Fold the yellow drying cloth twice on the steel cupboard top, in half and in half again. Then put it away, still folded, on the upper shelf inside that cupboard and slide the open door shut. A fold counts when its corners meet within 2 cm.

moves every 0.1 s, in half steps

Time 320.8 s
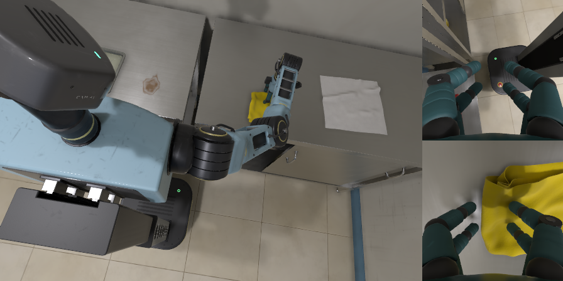C568 R586724391499600500486500401044t518470631i519530631m481530631r481470631e558659320 L439733332555582482468500405032t519524631i519476631m481476631r481524631e343650342

R501498512
R501498512
R501496512
R501494514
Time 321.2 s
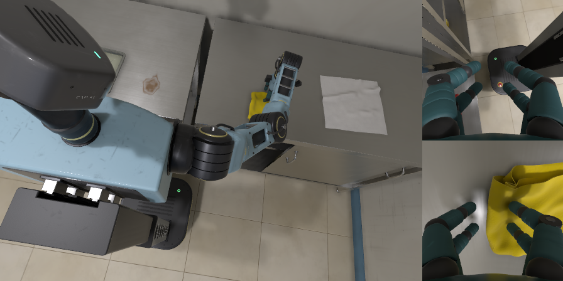C568 R586724393499600501486500401044t518470631i519530631m481530631r481470631e557658322 L439733332555582482468500405032t519524631i519476631m481476631r481524631e343650342

R501492514
R501488516
R501482516
R501472516
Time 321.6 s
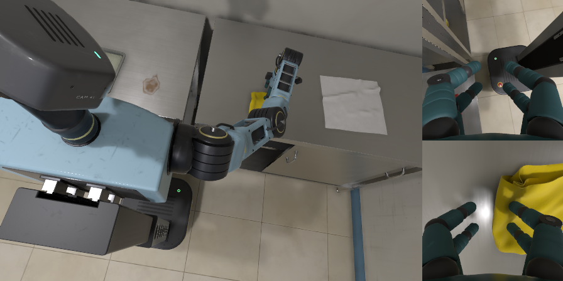C568 R587722396499600501486500401044t518470631i519530631m481530631r481470631e556656326 L439733332555582482468500405032t519524631i519476631m481476631r481524631e343650342

R500460510
R500444504e504492504
R498432498
R495436482500506500500
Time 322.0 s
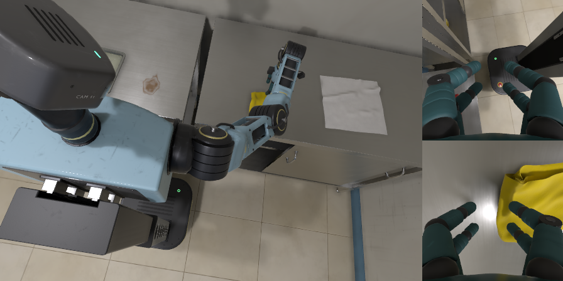C568 R587715397500600501486501401044t518470631i519530631m481530631r481470631e557655326 L439733332555582482468500405032t519524631i519476631m481476631r481524631e343650342

R490448462500516500500
R487462445500524500500
R483472435498530500500
R481476429498532500500
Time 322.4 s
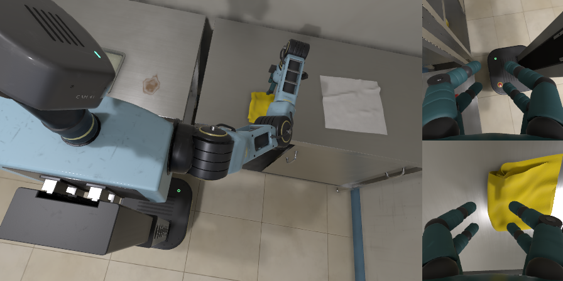C568 R585708391500600501476501403044t518470631i519530631m481530631r481470631e561658317 L439733332555582482468500405032t519524631i519476631m481476631r481524631e343650342

R481476429498534500500
R481478429498534502500e527504429
R481478433498532502500e527496433
R483484445498526502500
